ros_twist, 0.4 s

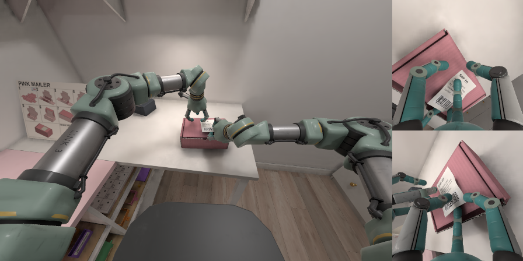R 580 -66 99, 73 26 -63, -61 -17 -78, 26, tips 0 -21 146, 19 10 147, -18 10 147. L 670 23 110, 31 0 -95, 95 -1 31, 41, tips 0 28 147, 25 -14 147, -25 -15 146. Base. Camera 111 3 517, 74 3 -67, 5 -100 0

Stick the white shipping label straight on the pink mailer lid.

right_twist: {linear: {x: 0.010, y: 0.001, z: 0.003}, angular: {x: 0.01, y: -0.08, z: -0.36}}
right_gripper: {position: 0.026}
right_thumb: {thumb_x: 0.000, thumb_y: 0.000, thumb_z: 0.000}
right_index: {index_x: 0.000, index_y: 0.000, index_z: 0.000}
right_middle: {middle_x: 0.000, middle_y: 0.000, middle_z: 0.000}
left_twist: {linear: {x: -0.003, y: 0.037, z: 0.000}, angular: {x: 0.00, y: 0.00, z: 0.04}}
left_gripper: {position: 0.041}
left_thumb: {thumb_x: 0.000, thumb_y: 0.000, thumb_z: 0.000}
left_index: {index_x: 0.000, index_y: 0.000, index_z: 0.000}
left_middle: {middle_x: 0.000, middle_y: 0.000, middle_z: 0.000}
cmd_vel: {linear: {x: 0.000, y: 0.000}, angular: {z: 0.000}}
